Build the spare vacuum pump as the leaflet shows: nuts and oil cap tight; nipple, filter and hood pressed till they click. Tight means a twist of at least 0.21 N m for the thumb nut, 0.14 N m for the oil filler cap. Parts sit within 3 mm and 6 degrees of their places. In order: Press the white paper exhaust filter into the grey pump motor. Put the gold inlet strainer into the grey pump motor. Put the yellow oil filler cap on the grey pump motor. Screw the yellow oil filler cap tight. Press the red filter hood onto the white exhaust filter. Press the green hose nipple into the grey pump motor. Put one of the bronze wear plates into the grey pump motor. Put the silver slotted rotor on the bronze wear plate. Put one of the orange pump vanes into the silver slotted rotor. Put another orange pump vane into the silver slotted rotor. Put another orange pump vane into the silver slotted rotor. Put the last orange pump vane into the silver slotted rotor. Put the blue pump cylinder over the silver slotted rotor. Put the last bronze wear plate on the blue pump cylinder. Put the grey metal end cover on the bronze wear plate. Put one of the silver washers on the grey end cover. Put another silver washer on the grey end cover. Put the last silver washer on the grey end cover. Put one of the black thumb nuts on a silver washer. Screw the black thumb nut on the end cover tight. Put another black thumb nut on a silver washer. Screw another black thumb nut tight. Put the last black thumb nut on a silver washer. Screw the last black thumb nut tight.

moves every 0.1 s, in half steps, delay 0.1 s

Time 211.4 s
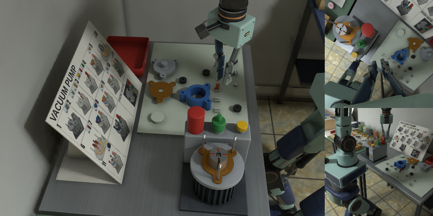C546 R536656425500600500433500574016e615547419

R510526567500534500500
R510536562501532498500
R507544559503532500500
R505550561503534500500
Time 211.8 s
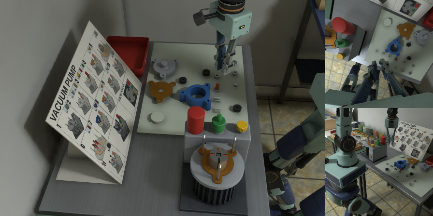C546 R538662440501600499454501589016e611548422

R505552558500532500500
R505552558500532500500
R508550558502532501500
R510550559502534501500
